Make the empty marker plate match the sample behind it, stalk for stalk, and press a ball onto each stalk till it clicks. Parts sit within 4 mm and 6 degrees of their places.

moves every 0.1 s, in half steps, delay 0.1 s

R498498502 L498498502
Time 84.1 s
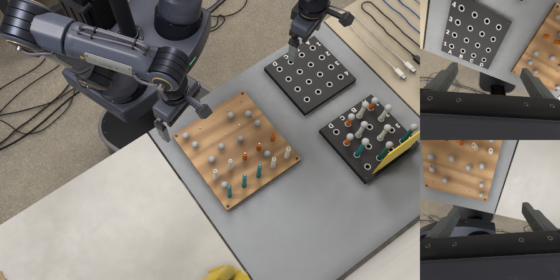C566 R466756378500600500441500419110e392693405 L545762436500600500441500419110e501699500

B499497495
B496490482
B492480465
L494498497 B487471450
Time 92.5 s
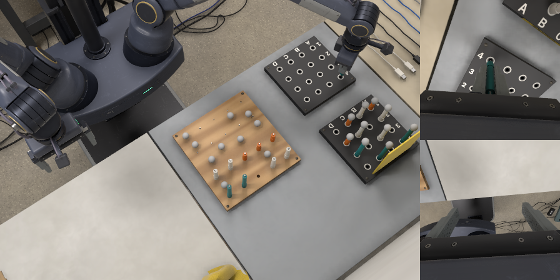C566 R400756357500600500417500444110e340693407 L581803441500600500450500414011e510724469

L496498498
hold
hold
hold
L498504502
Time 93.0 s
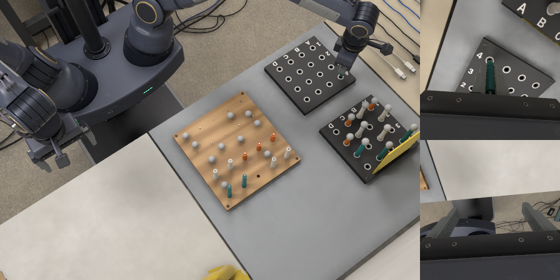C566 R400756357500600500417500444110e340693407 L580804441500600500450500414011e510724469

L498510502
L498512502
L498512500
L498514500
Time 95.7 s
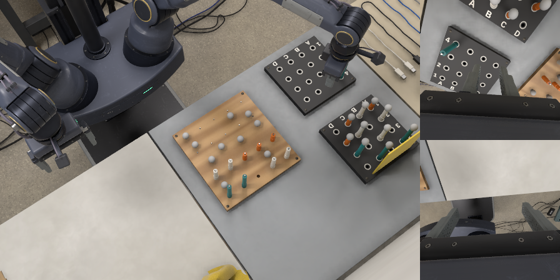C566 R400756357500600500417500444110e340693407 L563784416500600500450500414032e499715461

L437512411
L437512411
L435510412
L438510413
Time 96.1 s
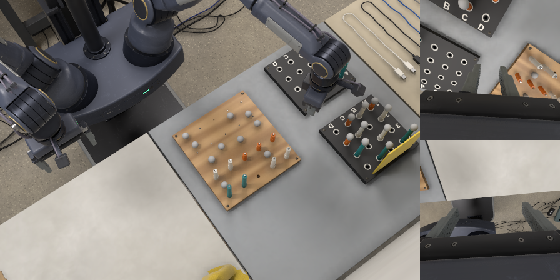C566 R400756357500600500417500444110e340693407 L547787394500600500450500414032e495715452

L438516413
L440524415
L451530432
L470534459
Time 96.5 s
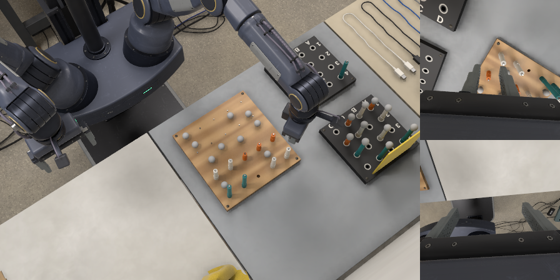C566 R400756357500600500417500444110e340693407 L536793378500600500450500414032e491719441

L486526481
L493512495
hold
hold
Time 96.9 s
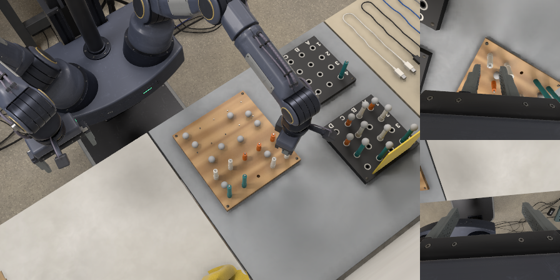C566 R400756357500600500417500444110e340693407 L535796376500600500450500414032e491720439

hold
hold
hold
L500500504
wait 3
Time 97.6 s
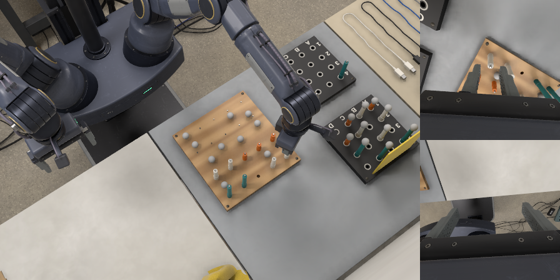C566 R400756357500600500417500444110e340693407 L535796376500600500450500414032e491720439

L500532500
L500564500
L498566502
L500542502
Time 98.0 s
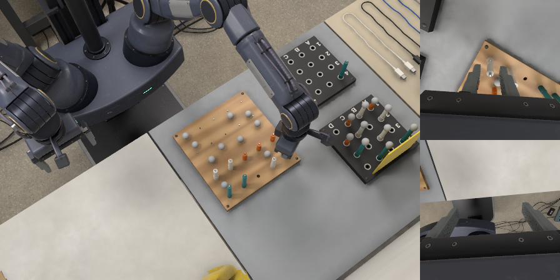C566 R400756357500600500417500444110e340693407 L535806376499600500450500414032e493723438

L498520502
L498506502
hold
L500498502500500500468
hold
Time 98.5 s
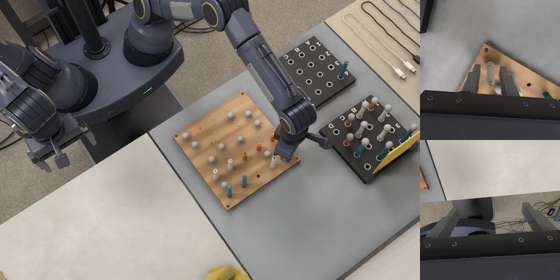C566 R400756357500600500417500444110e340693407 L535809376500600500450500414032e493724437

hold
hold
L498498500
hold
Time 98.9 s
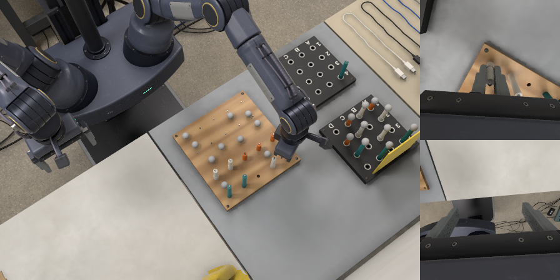C566 R400756357500600500417500444110e340693407 L535809376500600500450500414011e493724437

L498494502
L500478502
L500458502
L503434512
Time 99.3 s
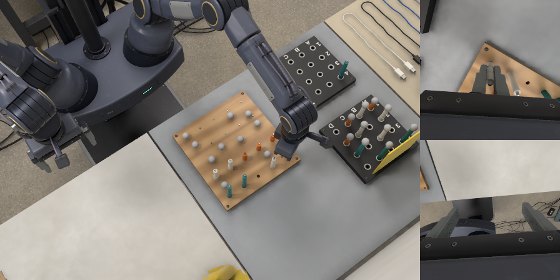C566 R400756357500600500417500444110e340693407 L535804376499600500450500414011e493723438

L509422527
L522444558
L532478587
L538500603e516472569
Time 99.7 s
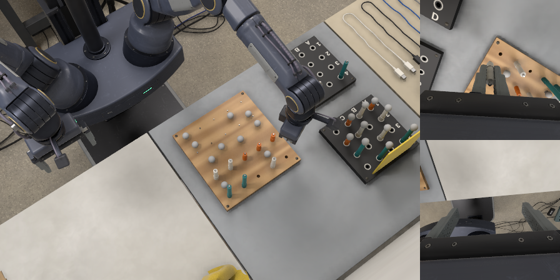C566 R400756357500600500417500444110e340693407 L540793388500600500450500414011e492715447

L538506607
L538508603
L538508603
L538508601
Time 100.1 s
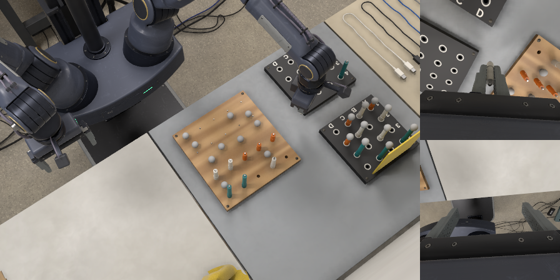C566 R400756357500600500417500444110e340693407 L549795410500600500450500414011e495711461

L538510603
L536510601
L538508601
L538508603
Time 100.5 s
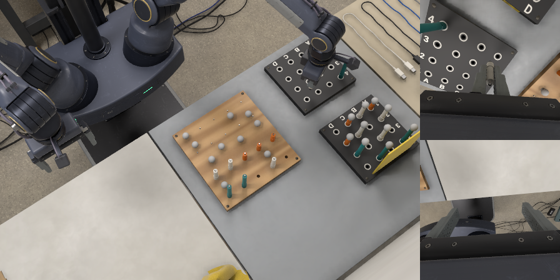C566 R400756357500600500417500444110e340693407 L558798434499600500450500414011e497709471

L538508603
L536512601
L535514595
L525518570
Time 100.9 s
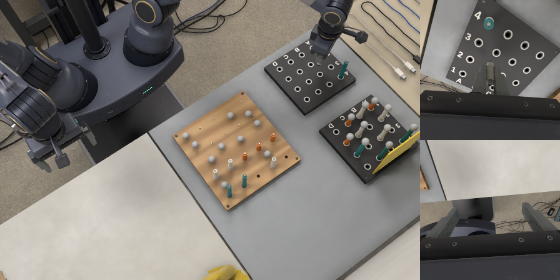C566 R400756357500600500417500444110e340693407 L567801455500600500450500414011e499710479

L514520545
L506512522
hold
L498498500
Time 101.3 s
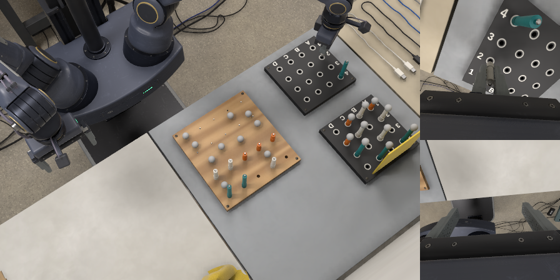C566 R400756357500600500417500444110e340693406 L568803459500600500450500414011e500711480

hold
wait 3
L496498498
hold
hold
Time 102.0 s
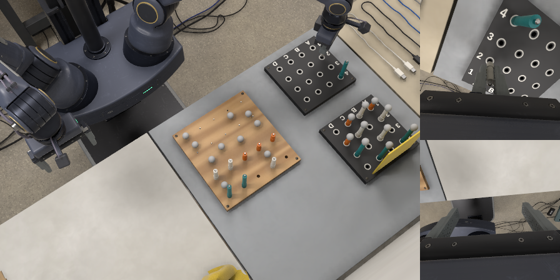C566 R400756357500600500417500444110e340693407 L568804459500600500450500414011e500711480

hold
L500502502
L500508502
L498512500
L496512500
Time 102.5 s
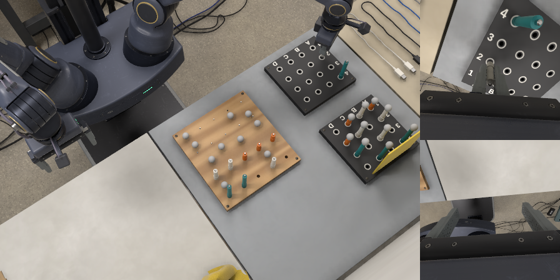C566 R400756357500600500417500444110e340693407 L568805459500600500450500414011e501712480

L498514502
L498518500
hold
L498502500
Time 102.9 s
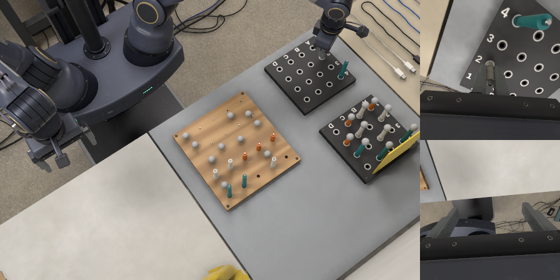C566 R400756357500600500417500444110e340693407 L568808459500600500450500414011e502713479

hold
hold
L498500500500500500521
hold
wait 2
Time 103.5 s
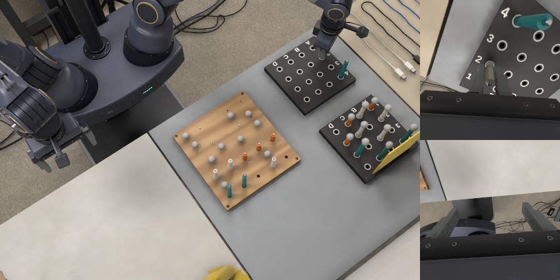C566 R400756357500600500417500444110e340693406 L568809459500600500450500414031e502713479

L498498502
hold
L498488502
L498470500
L498444498
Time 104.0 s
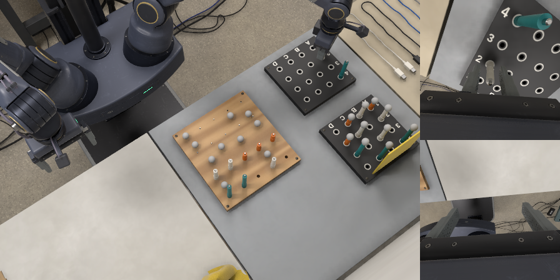C566 R400756357500600500417500444110e340693407 L568806459500600500450500414032e501712480

L496420496
L484422477
L467444445
L453470422
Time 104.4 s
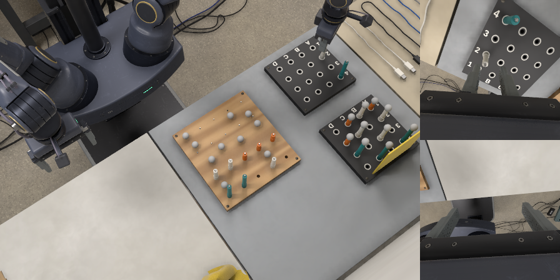C566 R400756357500600500417500444110e340693407 L565791453500600500450500414032e496707480

L446492415
L446506413
L445510411
L446512413
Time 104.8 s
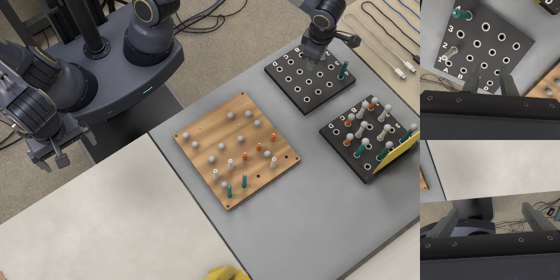C566 R400756357500600500417500444110e340693406 L553792434500600500450500414032e492705475

L445512411
L448512414
L445512411
L445514411
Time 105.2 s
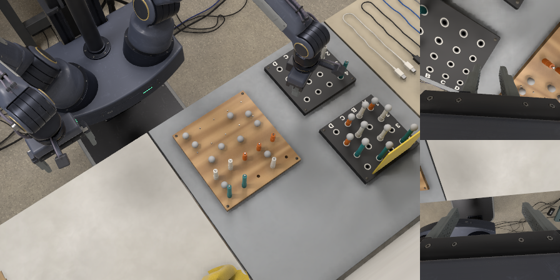C566 R400756357500600500417500444110e340693407 L540795412500600501450500414032e491706466

L448512414
L448514414
L448516416
L455518430
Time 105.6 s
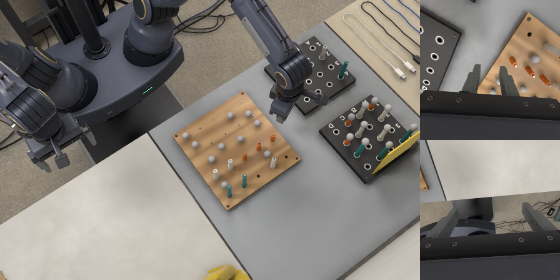C566 R400756357500600500417500444110e340693407 L529799394500600501450500414032e489709455

L472520454
L484518475
L493508493
hold
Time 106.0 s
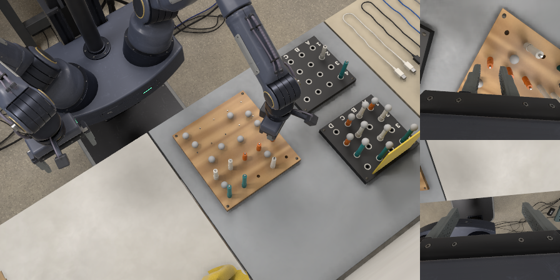C566 R400756357500600500417500444110e340693407 L526802389500600501450500413032e489711450

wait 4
L500498504
hold
hold
hold
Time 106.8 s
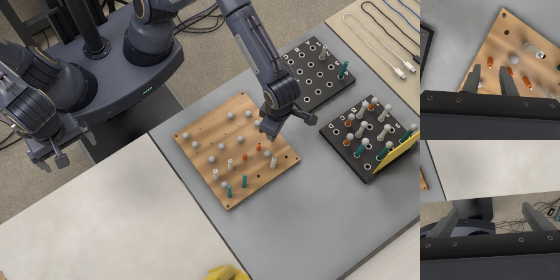C566 R400756357500600500417500444110e340693407 L526802390500600500450500414032e489711451

L500518502
L500534502
L500534502
L498524502
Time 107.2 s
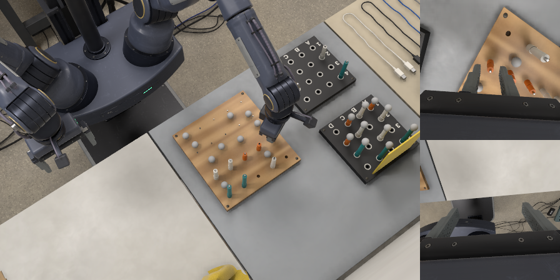C566 R400756357500600500417500444110e340693407 L526808390500600500450500414032e490712449

L498510502
hold
hold
L498498502498500500468
hold
